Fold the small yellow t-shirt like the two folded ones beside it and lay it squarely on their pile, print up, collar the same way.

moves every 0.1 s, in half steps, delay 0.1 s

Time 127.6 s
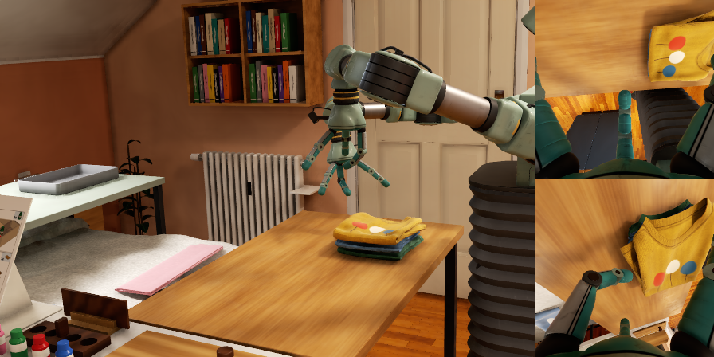C512 R550612696507597477526476407135t500504638i597556628m404555628e616556721 L543576622500600500508500600133t500610628i597444628m502501638e556520553

R490564501496490500500
R495556501497494501500
R497550501497496501500
R500542500497496501500
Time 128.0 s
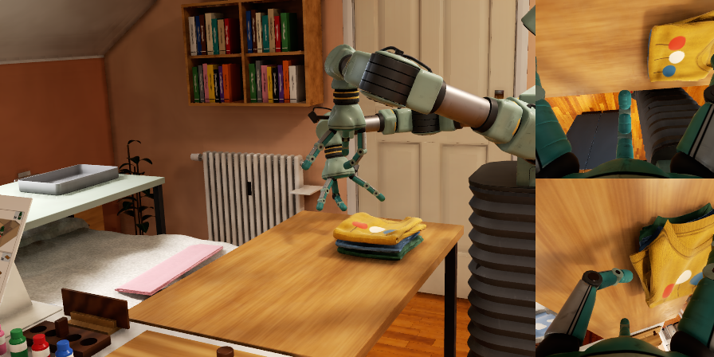C512 R547622696510596474532472409135t500504638i597556628m404555628e613562716 L543576622500600501508500600133t500610628i597444628m502501638e556520553

R501532498
R503524499498498499500
R504514498
hold
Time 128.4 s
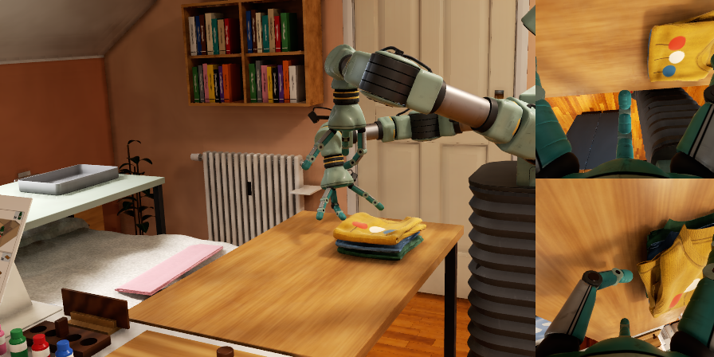C512 R547629696510596473533471410135t500504638i597556628m404555628e611566713 L543576622500600501508499600133t500610628i597444628m502501638e556520553

hold
hold
R504498500
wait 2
R505498499
R509498496
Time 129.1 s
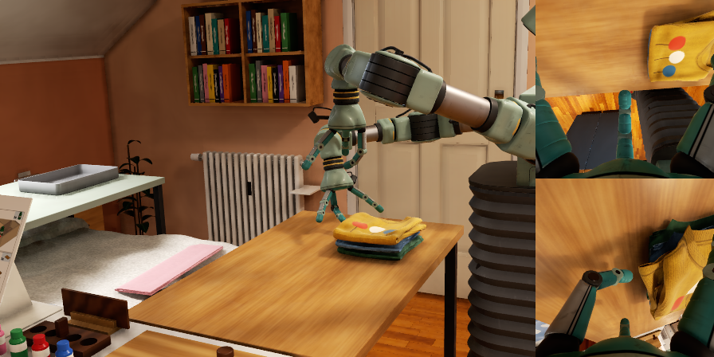C512 R547630696511596473534471410135t500504638i597556628m404555628e611566713 L543576622500600501508499600133t500610628i597444628m502501638e556520553

R512498491
R516498489
R520498486497498501500
R524498484
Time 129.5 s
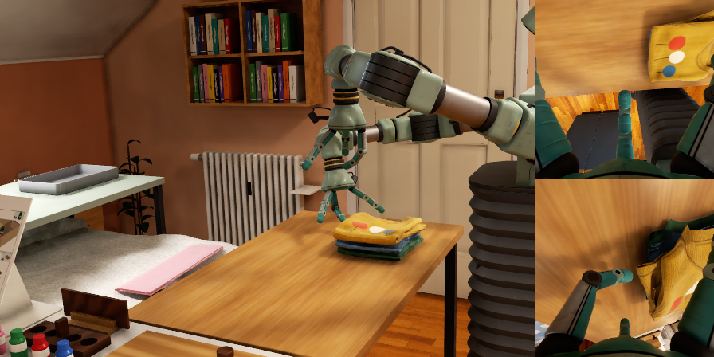C512 R548630695510596473533471410135t500504638i597556628m404555628e612566715 L543576622500600501508499600133t500610628i597444628m502501638e556520553

R525498485496500500500
R527498486497500498500
R527498486
R527496486497500498500
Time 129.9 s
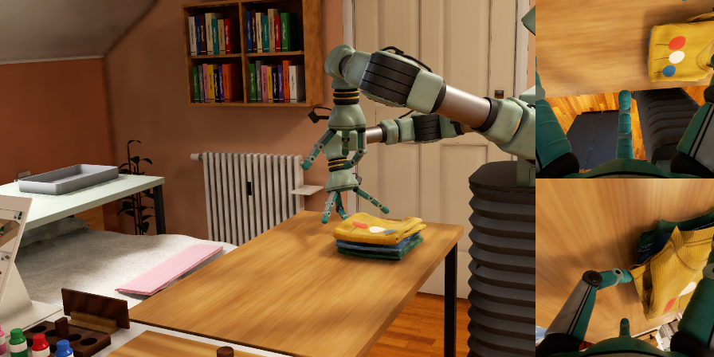C512 R551630693511595471534469411135t500504638i597556628m404555628e614567718 L543576622500600501508499600133t500610628i597444628m502501638e556520553

R527496486
R526496488496500500500
R526498488496500500500t500500499
R525498489t500501498
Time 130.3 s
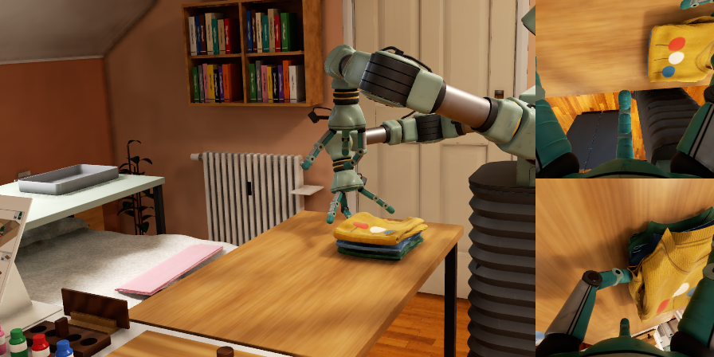C512 R554630691511595470534468411135t500504638i597556628m404555628e617568721 L543576622500600501508499600133t500610628i597444628m502501638e556520553

R521498492497500498500t500502497
R516496493t500502496
Rt500501498
Rt500500501
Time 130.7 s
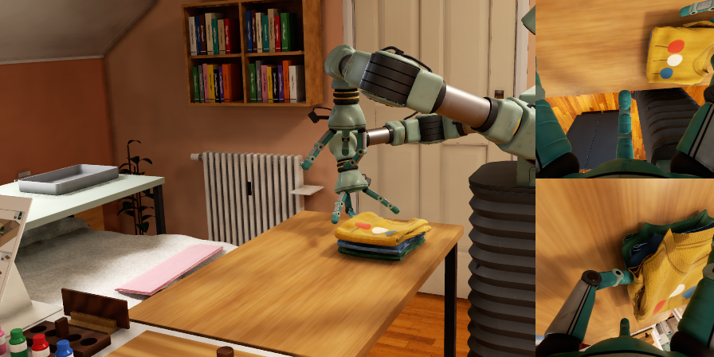C512 R557630689512594468533466412136t500506635i597556628m404555628e619569724 L543576622500600501508499600133t500610628i597444628m502501638e556520553

Rt500499503
Rt500498504
hold
hold
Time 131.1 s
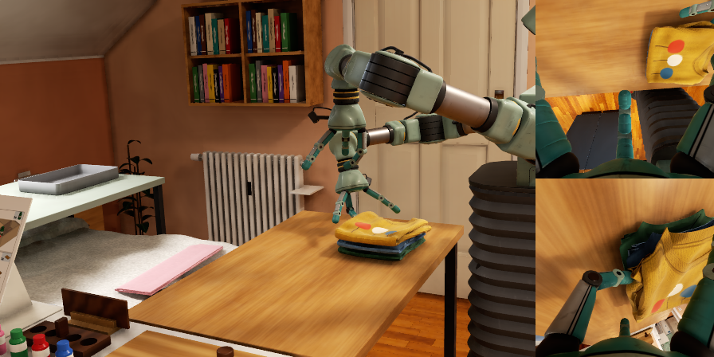C512 R557629689512594468533466412136t500506637i597556628m404555628e619569724 L543576622500600501508499600133t500610628i597444628m502501638e556520553

hold
R503498499
R503494499
R504490498
R508490495
R510490494
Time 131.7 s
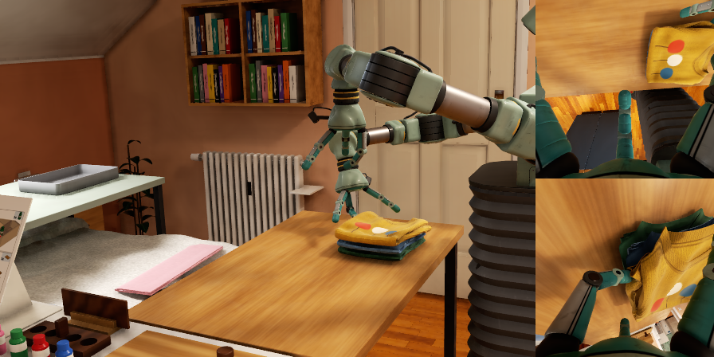C512 R557629689513594468533466412136t500505638i597556628m404555628e619569724 L543576622500600501508499600133t500610628i597444628m502501638e556520553

R514494492
R514496492e502510501
R515496490e502510501
R515498490e502510501
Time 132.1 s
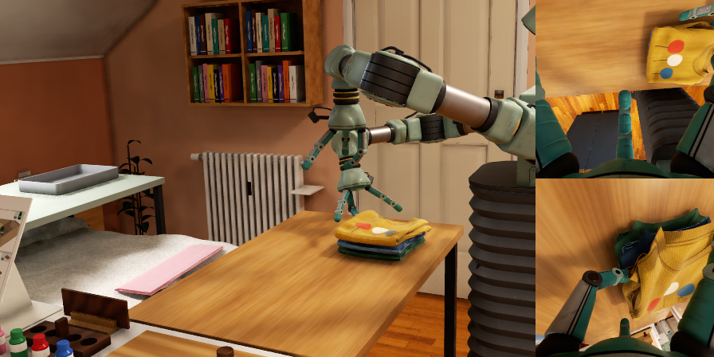C512 R559628688512594468533466412135t500504638i597556628m404555628e620569725 L543576622500600501508499600133t500610628i597444628m502501638e556520553

R515496490e503508502
R515498490
R512496491
hold
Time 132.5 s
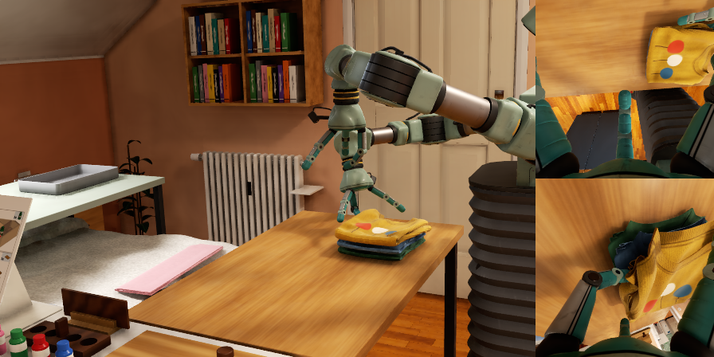C512 R560628686512594468533466412135t500504639i597556628m404555628e621570726 L543576622500600501508499600133t500610628i597444628m502501638e556520553

R507496497
R505498499
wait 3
R502498504
R501498505
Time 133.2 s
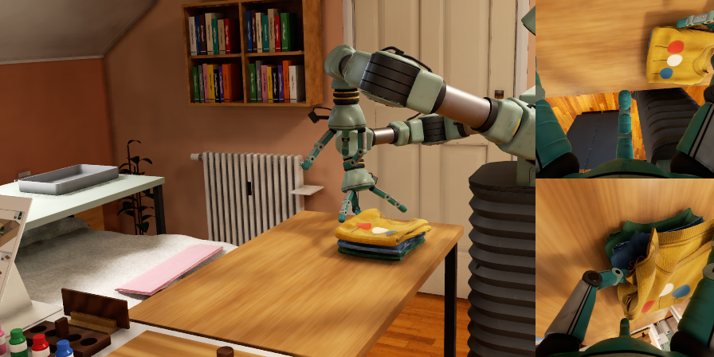C512 R561628685512594468533466412135t500504639i597556628m404555628e621571726 L543576622500600501508499600133t500610628i597444628m502501638e556520553

R497496512
R496496519
R491496527
R490496533
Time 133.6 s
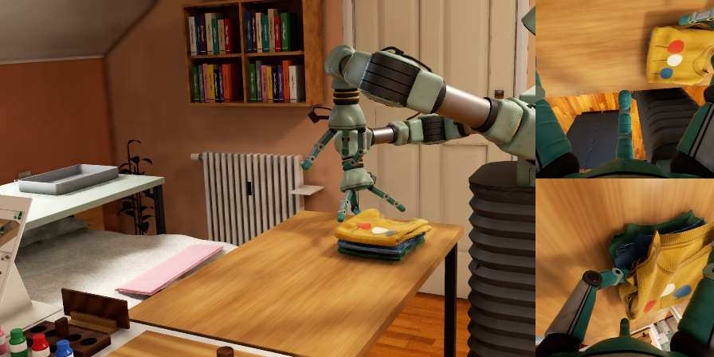C512 R560628688513594468533466412135t500504639i597556628m404555628e621570726 L543576622500600501508499600133t500610628i597444628m502501638e556520553

R488496540
R489494542502500501500
R490492545
R491488543503500502500
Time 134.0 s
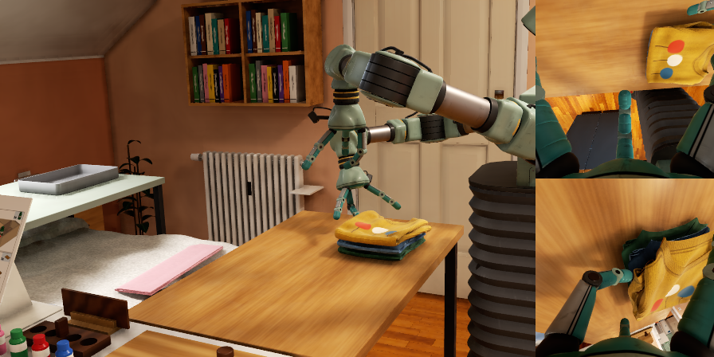C512 R558628694512594468533466412135t500504639i597556628m404555628e620568726 L543576622500600501508500600133t500610628i597444628m502501638e556520553

R495484539503500502500
R502478532505502503500
R507472523505502503500
R510468518508504502500
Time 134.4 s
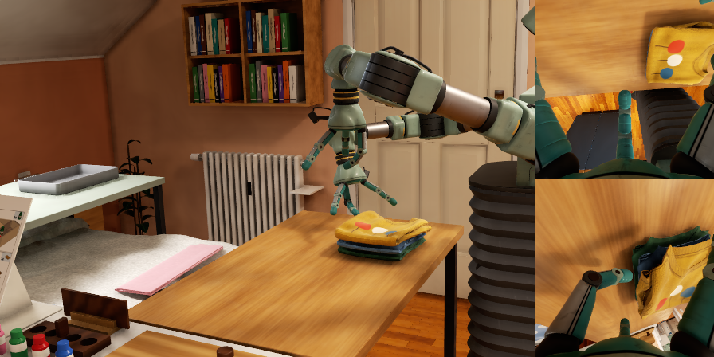C512 R557626699511595470533468411135t500504639i597556628m404555628e620566726 L543576622500600501508500600133t500610628i597444628m502501638e556520553

R511462513508504502500
R511456513508504502500
R508456510
R508460507505502503500
